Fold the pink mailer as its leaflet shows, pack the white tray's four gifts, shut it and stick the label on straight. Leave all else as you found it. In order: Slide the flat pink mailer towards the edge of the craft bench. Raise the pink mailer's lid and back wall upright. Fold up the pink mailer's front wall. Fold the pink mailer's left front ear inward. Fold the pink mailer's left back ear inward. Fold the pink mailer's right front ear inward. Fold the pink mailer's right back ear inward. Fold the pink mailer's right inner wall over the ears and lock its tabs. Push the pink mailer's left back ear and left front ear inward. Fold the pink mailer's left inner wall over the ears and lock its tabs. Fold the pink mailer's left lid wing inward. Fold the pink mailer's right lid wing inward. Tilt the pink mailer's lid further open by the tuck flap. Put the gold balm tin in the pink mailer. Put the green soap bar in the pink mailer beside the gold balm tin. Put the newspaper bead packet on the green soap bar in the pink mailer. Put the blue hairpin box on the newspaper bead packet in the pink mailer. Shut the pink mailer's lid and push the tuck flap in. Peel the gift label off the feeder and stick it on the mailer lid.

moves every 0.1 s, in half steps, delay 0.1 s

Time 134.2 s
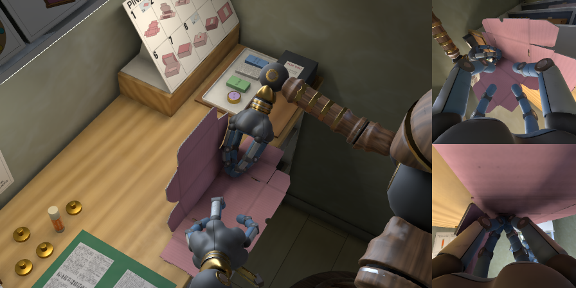C550 R520790471463568437537448423000t500493679i509502680m498510681r489500679e632748455 L512763411511552585518583447060t500540679i540500678m500460678r460500679e520679260

R477500513 L479498514 B486500500
R476500515 L476498515 B485500499
R474500517 L476500517 B484500499
R476498517 L476498517e480504518 B484500500
R476500517 L476498517 B484500500
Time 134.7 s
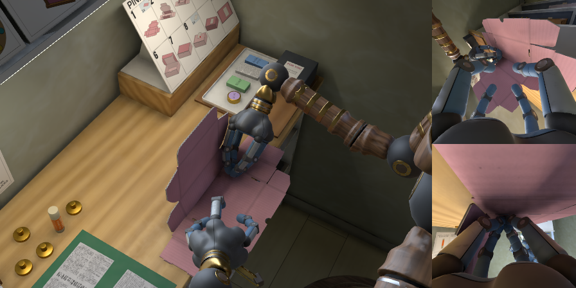C550 R520790471463568437537448423000t500493679i509502680m498510681r489500679e629747451 L512764411511552585518583447060t500540679i540500678m500460678r460500679e524682260

R474500517 L474498517 B484500500
R474498517 L474498517 B484500500
R476500517 L476498517 B484500500
R476500517 L476498517 B484500500
R476500515 L478498516 B485500500
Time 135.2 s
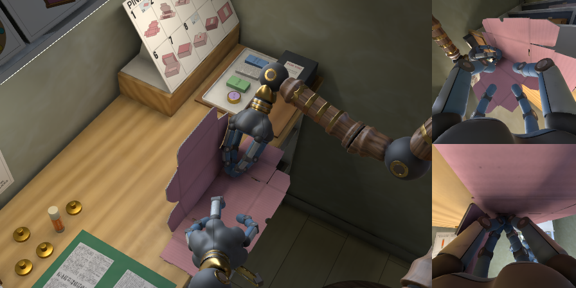C550 R520790471463568437537448423000t500493679i509502680m498510681r489500679e626744447 L512763411511552585518583447060t500540679i540500678m500460678r460500679e527684260

R478500516 L478498516 B486500499
R479500514 L480500516 B486500499
R481500514 L481498514e485502515 B487500500
R483498513 L483498511 B488500500
R485500511 L485498511 B489500500
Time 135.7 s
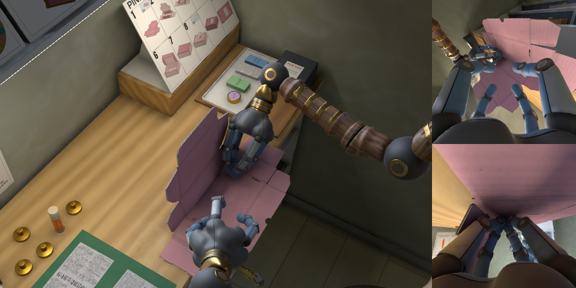C550 R521790471463568437536448423000t500493679i509502680m498510681r489500679e625741445 L512763411511552585518583447060t500540679i540500678m500460678r460500679e531686260

R488500510 L487498512 B491500500
R490500508e478492499 L490498510 B492500500
R491500506 L490500508 B493500500
R493498505 L495498505 B495500500
L497496503 B497500500
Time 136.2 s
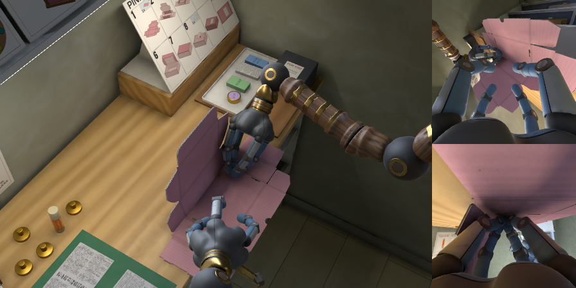C550 R521790471463568437536448423000t500493679i509502680m498510681r489500679e623739444 L512764411511552585518583447060t500540679i540500678m500460678r460500679e533687260

R500500502
hold
hold
L534504505499498504500
R502502500 L561508509501498506500
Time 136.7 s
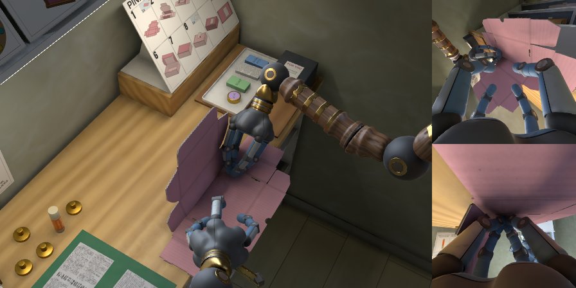C550 R521790471463568437536448423000t500493679i509502680m498510681r489500679e623739443 L512763411511552585518583447060t500540679i540500678m500460678r460500679e533687260

L563508509501498506500
R504504501 L550506506501498504500e486488507
L543506507501500504500e537540489
L547512508501498506500e573580483
L553518511501496506500e588592488
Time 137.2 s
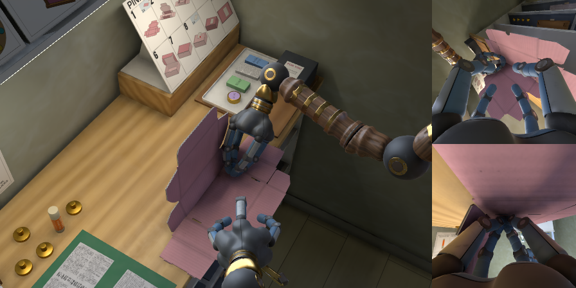C550 R521790471463568437536448423000t500494679i509503680m498510681r489501679e623738444 L526766413507551586514584448060t500540679i540500678m500460678r460500679e532685260

L550524515499496506500e589590496
L547526518498498508500e579576504
R502504500 L541528517500498508500e571564511
L537528516500498508500e565554512
L534528515500496508500e548542514
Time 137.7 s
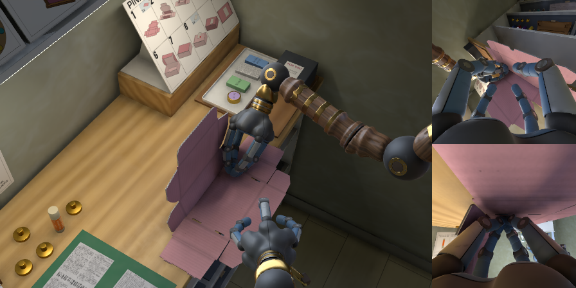C550 R521790471463568437536448423000t500494679i509503680m498510681r489501679e623739444 L538773417501551586510586449060t500540679i540500678m500460678r460500679e556707258

L527530516501496506500e532532515
L523532515499498506500e523526515
L521532515498498508500e519524516
L516538514501498506500e510520519
L511544517501498504500e503522523
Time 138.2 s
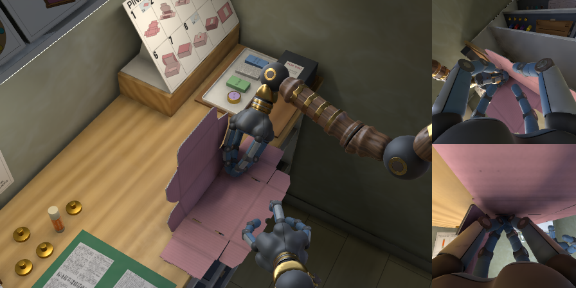C550 R521790471463568437536448423000t500494679i509503680m498510681r489501679e623738444 L545781421495551586505586450060t500540679i540500678m500460678r460500679e566717262

L500538518
L485524521
L473510523
L464502523
L472496519
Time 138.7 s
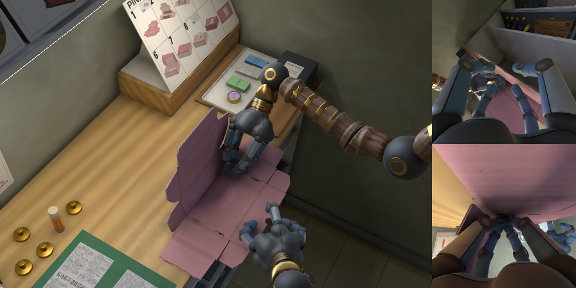C550 R521790471463568437536448423000t500494679i509503680m498510681r489501679e623739444 L542790426494550586504587450060t500540679i540500678m500460678r460500679e562720269

hold
L500498500500498502500
L502498500
hold
hold
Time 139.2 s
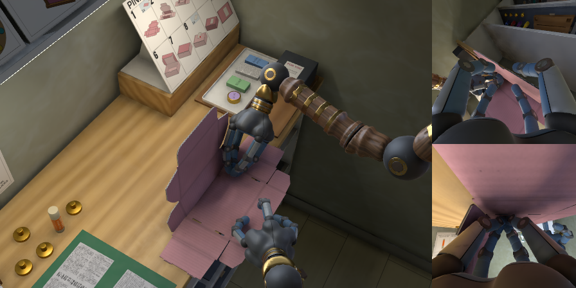C550 R521790471463568437536448423000t500494679i509503680m498510681r489501679e623739444 L538790429493550586504587450060t500540679i540500678m500460678r460500679e560721271

hold
R504506501 L500490502
R504508501 L498482502
L500478500
L502476500
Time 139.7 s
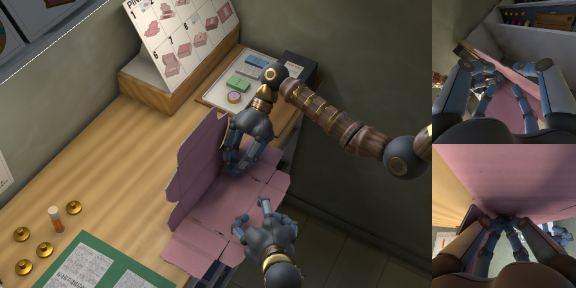C550 R521790471463568437537448423000t500494679i509503680m498510681r489501679e623739444 L538787429493550586504586450061t500540679i540500678m500460678r460500679e560720271

L500472502
L497470503
R504510499 L493468505t500496499
L490468508
L485472511t500494498
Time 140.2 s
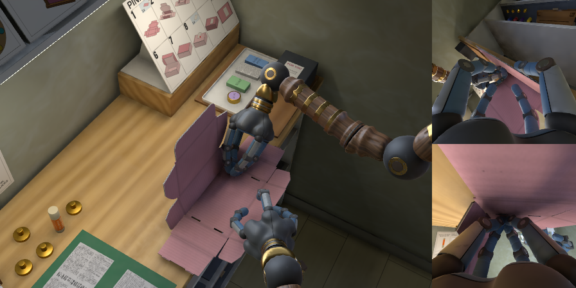C550 R521790472462568437537448423000t500494679i509504680m498510681r489501679e623739444 L536780429493550586504586450064t500544680i540500678m500460678r460500679e559719270

L481472514t500493498
L478474518t500492497
L480478518t500491497
L479482520t500490497e480500516
L477488522e480500518
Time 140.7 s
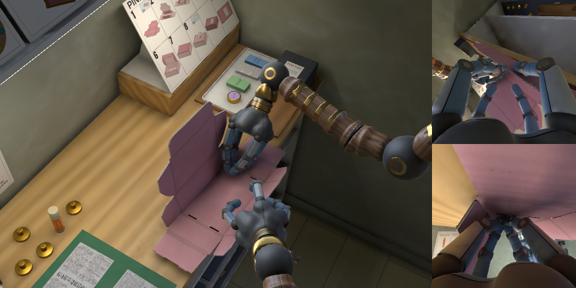C550 R520789472462568437537448423000t500494679i509504680m497510681r489501679e623739444 L531774432493551586504586449063t500542679i540500678m500460678r460500679e554717271

L475492521t500491498e475498519
L475494519e476496517
L478498518e478496518
L480500516e480496516
L485502513t500496499e485498515
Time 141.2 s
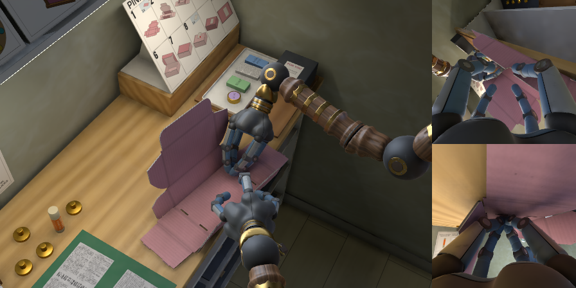C550 R520790472462568437536449422000t500494679i509503680m498510681r489501679e623739444 L524773437493551586504586449057t500537678i540500678m500460678r460500679e548717276

L487504512t500497499e487500514
Lt500498499e490500510
Lt500499500
L501500504t500501500
Lt500502500
hold
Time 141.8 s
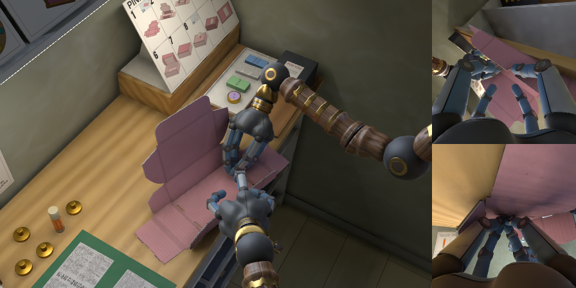C550 R520790472462568437536449422000t500494679i509503680m498510681r489501679e623739444 L522774438493551586504586449056t500536678i540500678m500460678r460500679e546716278

L512504502502502500500t500502501
R505510497 L525508505t500502501
L533506517500502502500t500502501
L535500530t500501501
L535496538
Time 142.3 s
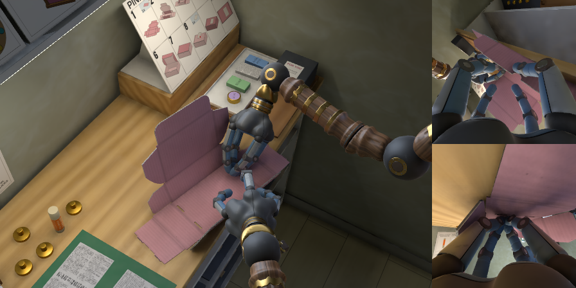C550 R520790472462568437536449422000t500494679i509503680m498510681r489501679e623739444 L527775440494551586503586450061t500540679i540500678m500460678r460500679e548718279

L534494540
L530494541e525534536
L522494541t500497499e520530539
L508494539e507520536
L499496533t500496499e497512532
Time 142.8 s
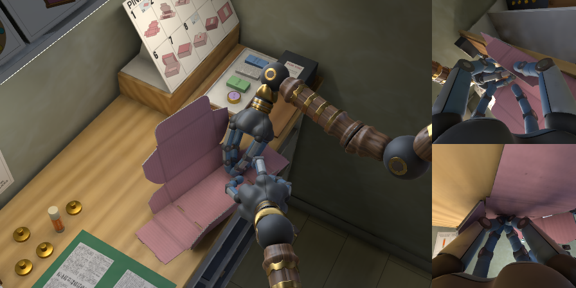C550 R521790472462568437537449422000t500494679i509503680m498510681r489501679e623739444 L534773450494551586503586449063t500542680i540500678m500460678r460500679e555727287

L492498529502500500500e492508527
L488500526t500495498e491506525
L485502521e489504522
L486506519
L488506518
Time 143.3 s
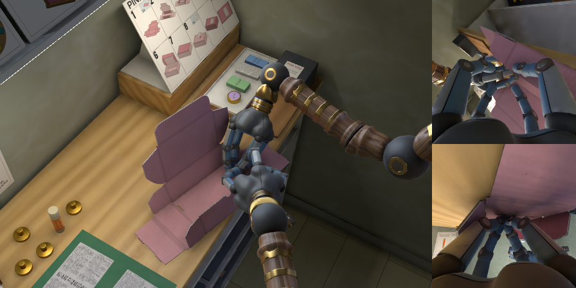C550 R520790472462568437537449422000t500494679i509503680m498510681r489501679e623739444 L531773457494551586503586449059t500539678i540500678m500460678r460500679e553729294

L491508514
hold
Lt500500501
L500502502t500501501
Lt500502501
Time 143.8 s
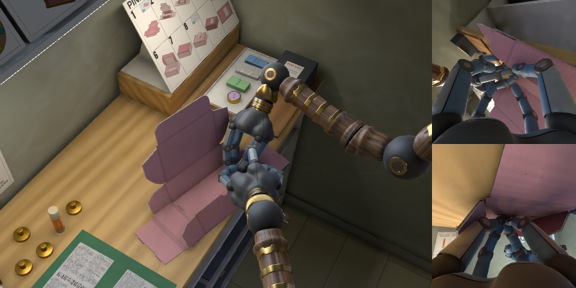C550 R520790472462568437537449422000t500494679i509503680m498510681r489501679e623739444 L529774459494551586503586449057t500537678i540500678m500460678r460500679e551729296

Lt500502501
Lt500502501
L497504503t500503501
L497506505
L503502497t500503501
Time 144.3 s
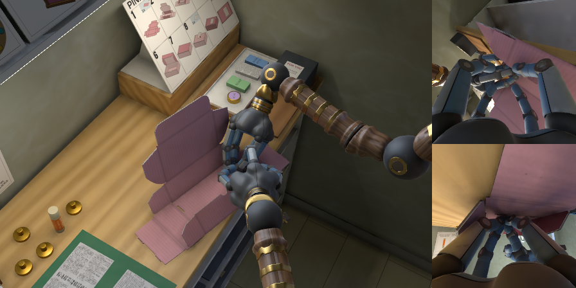C550 R520790472462568437537449422000t500494679i509503680m498510681r489501679e623739444 L529775459494550586503586450059t500538678i540500678m500460678r460500679e551729297

L513494486
L523494478
L528496475t500504502
L528502473
L529504471t500503501
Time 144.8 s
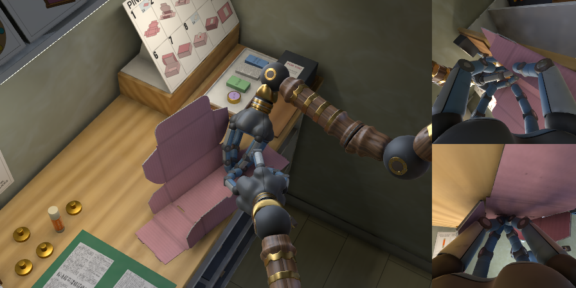C550 R521790472462568437537449422000t500494679i509503680m498510681r489501679e623739444 L533773454494550586503586450060t500540679i540500678m500460678r460500679e554729292

L535502462
L541498453t500495499i498500500m500501500r502500500
L535498448497504493500t500492499i496500500m500504500r504500500
R505508497 L524502446497506487500r505500500e469458455
R505494495500502498500 L509506440495508485500t500494499i496500500r505500500e449442452
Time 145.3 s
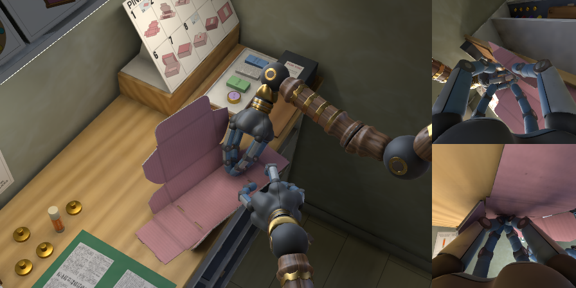C550 R521790472462568437537449422000t500494679i509503680m498510681r489501679e623739444 L542773442496551586505586449054t500536679i537500678m500462678r463500679e559726281

R508482491503504497500 L497506436495508485500t500495499i496500500m500504500r505500500
R505478487505510497500t500521486i466497476m502466475r531499478 L485504434493508484500t500495500i496500500r505500500
R501484484505514497500t500522485i465497475m502464474r532499477 L479504436493508484500t500496500i496500500m500504500r505500500
R497492485505514497500t500523484i464497473m502463472r534499475 L473506451495508485500t500496500i496500500m500504500r505500500e396396490
R495494487503512497500m502463473r533499476 L473506466497508485500t500496500i496500500r505500500e404406508
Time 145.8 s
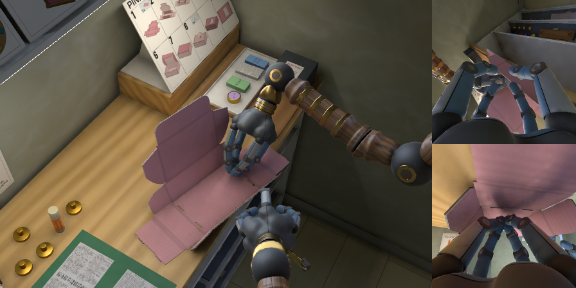C550 R521787469460572443528450418000t500494679i510503681m498510681r489501679e628741441 L539775425509555583514581444042t500529679i532500679m500468678r470500679e542706269

R494496489503510497500 L475504474497506487500t500496500i496500500m500504500r505500500e408408521
R494498489502510498500 L478504477496506489500t500496500i496500500m500504500r505500500e421418524
R496496489502508498500 L480504479496504491500t500496500i496500500m500504500r505500500e451446518
R496496489502506498500 L481502482495504493500t500496500i496500500m500504500r505500500e487482503
R496496491502506498500 L485502483496504491500t500496500i495500500m500504500r505500500e521518486
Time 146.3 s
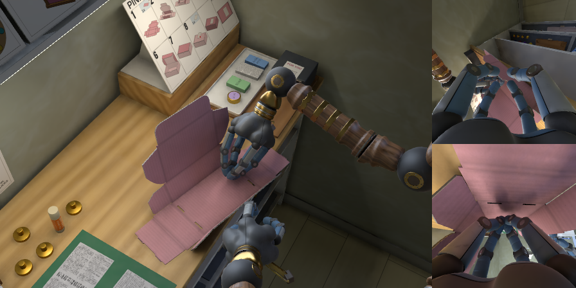C550 R519786466457575449519452414000t500493679i510503681m498510681r489501679e632743438 L532777418519557580520577440030t500522679i526500679m500473678r477500679e522685271

R496498489502508498500 L483502482498504489500t500496500i495500500m500504500r506500500e541540480
R489498483505512497500 L471506471495506487500t500496500i495500500m500504500r506500500e543542482
R484498480507516495500 L459510461494508480500t500496500i495500500m500504500r506500499e532536493
R484498480507516495500 L454514458492510478500t500496500i495500500m500504500r506500499e515526505
R484500478506516493500 L453516459492510478500t500496500i495500500m500505500r506500500e501518515
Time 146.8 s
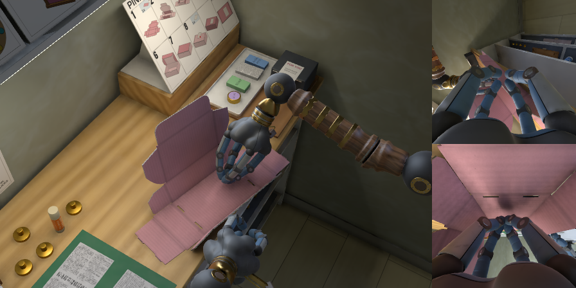C550 R515786462455578457508456411000t500493679i510503681m498510681r489501679e634743436 L524779409532557576527571435018t500516679i519500679m500479679r485500679e530692267

R484500480506516493500 L455516464494508482500t500495500i495500500m500505500r505500500e494514519
R483500482506516493500 L454514466495506487500t500495500i494500500m500505500r505500500e490510520
R484502480506516493500 L451516471496506489500t500495500i494500500m500505500r506500499e484508527
R482502478506518493500 L445518478496504491500t500494499i494500499m500505500r505501499
R481504475506518491500 L445520482494504491500i493500499m500506500
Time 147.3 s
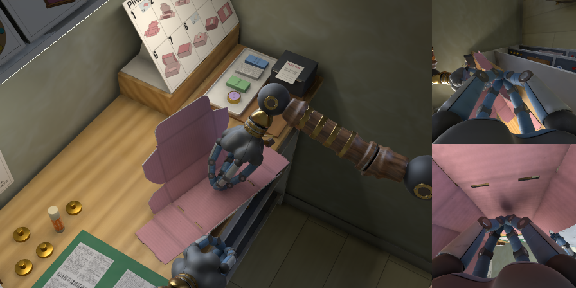C550 R510787457455584469490461409000t500493679i510503681m498510681r489501679e635744433 L510783399545554571533564430007t500511680i513500680m500485680r490499681e529695272

R483504476506514491500 L448520487496504491500m500507499
R491502486505508497500 L467514493497502493500m500508498
L492504498t500493497i492501496m500508496r509501496
R504498501 Lt500486492i481501488m500518489r519501488
R504498501500500500500 L504496501500500502500t500478487i470500480m500528481r530501480
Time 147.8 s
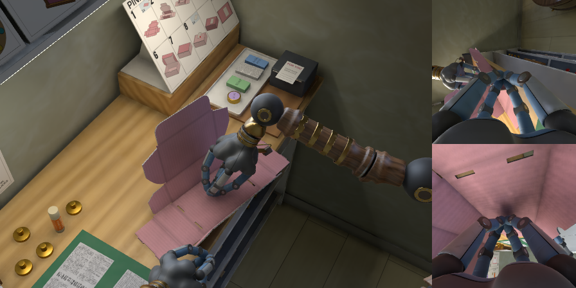C550 R507788453456587476480465409000t500493679i510503681m498510681r489501679e634743431 L501787397550553568535560428004t500510681i511500681m500487681r490499681e525697280

L502498500t500473482i463500472m500536473r537501472
L502500500
hold
Li464501473
hold
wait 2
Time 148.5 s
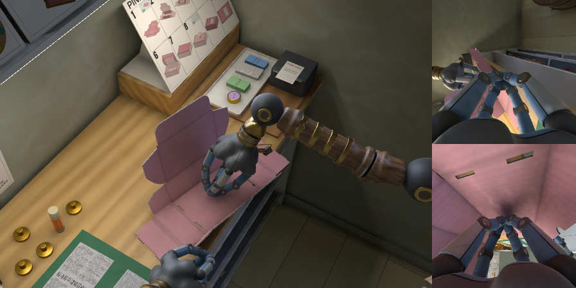C550 R507788453456587476480465409000t500493679i510503681m498510681r489501679e633743431 L501787397550553568535560428000t500509680i509499680m501489680r491499680e525697280

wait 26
R504498499 L504498499
R507498495 L509498498 B502500500
R511498494 L511498494 B505500500
R513500495 L514498493 B507500500
R516502493 L516500493e502496492 B509500500
R521500488 L519498490 B511500500
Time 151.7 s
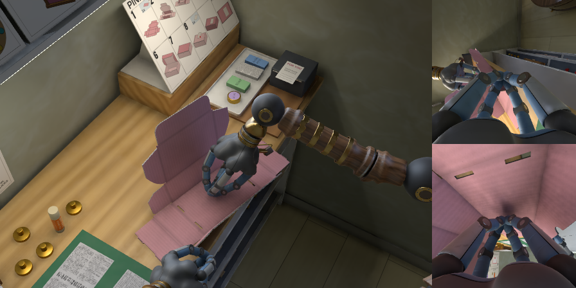C550 R507788453456587476480465409000t500493679i510503681m498510681r489501679e634744432 L502787396550553568535560428000t500509680i509499680m501489680r491499680e524697279

R523498487 L521498486 B512500500
R525498487 L526498485 B513500500
R528498485 L528498485 B514500500
R528498485 L528498485 B515500500
R528500485 L530498486e510494484 B516500500
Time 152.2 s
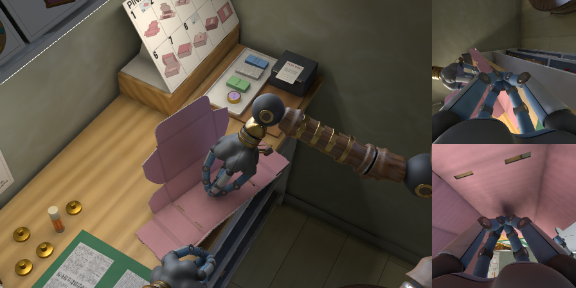C550 R507788453456587476480465408000t500493679i510503681m498510681r489501679e636746436 L501787396550553569535560428000t500509680i509499680m501489680r491499680e522697277

R528500483 L528498483 B516500500
R528500483 L528498483 B515500500
R528498485 L528498483 B515500500
R528496485 L528498485 B514500500
R525498487 L525498487 B513500500
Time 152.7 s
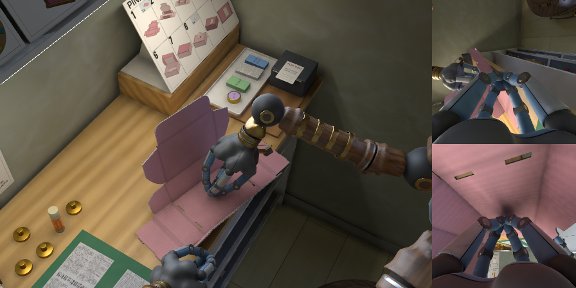C550 R507788453456587476480465408000t500493679i510503681m498510681r489501679e637747443 L502787396550553569535560428000t500509680i509499680m501489680r491499680e519696276

R521500488 L522498490 B512500500
R519500490 L519498490 B510500500
R516500491 L516498491e501494494 B508500500
R516498493 L514498493 B507500499
R511498496 L511498496 B505500500
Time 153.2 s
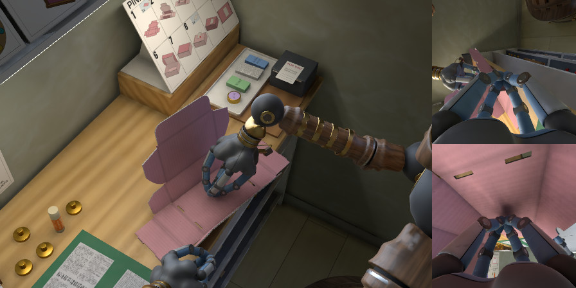C550 R507788453456587476480465409000t500493679i510503681m498510681r489501679e638748448 L501787397550553569535560428000t500509680i509499680m501489680r491499680e517695275

R506498499 L506498499
hold
hold
hold
hold
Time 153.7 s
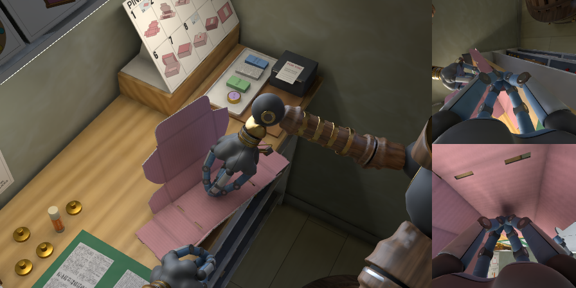C550 R507788453456587476480465408000t500493679i510503681m498510681r489501679e638748449 L502787396550553568535560428000t500509680i509499680m501489680r491499680e516694275

hold
hold
hold
hold
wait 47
R500506502
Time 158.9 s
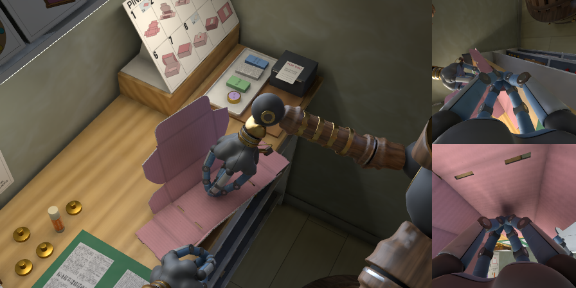C550 R507788453456587476480465409000t500493679i510503681m498510681r489501679e638748449 L502787397550553568535560428000t500509680i509499680m501489680r491499680e516694275

R499512504
R499510504 L501500506
R502508502 L499502514
R502508500 L496502520
R502510500i464497473m502463472r534499475 L491498523
